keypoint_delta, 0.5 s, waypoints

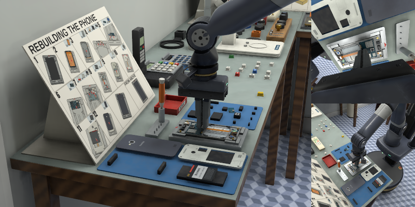R 107 502 1050, 1 100 0, -94 1 34, 3. Base. Camera 537, -1 39 92, 100 2 0

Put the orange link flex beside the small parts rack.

R501490570502500498494500502 B500500500
